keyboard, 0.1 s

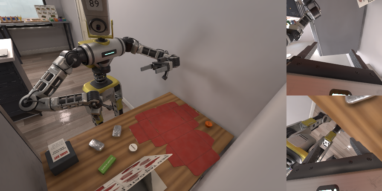R -235 644 629, -5 91 42, -2 42 -91, 98. L 60 318 632, -76 -1 -65, 62 -32 -72, 104. Base. Camera 1567, 5 61 79, 100 -8 0

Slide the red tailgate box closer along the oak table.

R> d13 f6 w16 q3 l2 x4 L> d2 r1 i1 q2 j7 x3
